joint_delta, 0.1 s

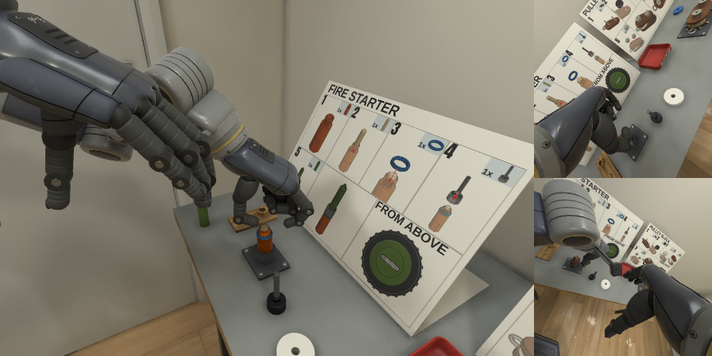R joints -62 63 34 115 -58 -115 -17, 424 -52 283, 0 0 -100, 100 0 0, 96, tips 15 -12 123, 21 106 124, 4 106 125, -13 107 122, -28 104 102. L joints 20 55 -58 89 30 -83 32, 569 49 128, 0 0 -100, -97 26 0, 21, tips 17 -22 107, 17 -72 108, 6 -43 74, -10 -40 66, -21 -39 60. Torso joints 561. Camera 498 -287 421, 16 84 -51, 98 -20 -1

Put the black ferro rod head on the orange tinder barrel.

L455504499478481504529501t499500501i500500500m500500499r500500499l500500500
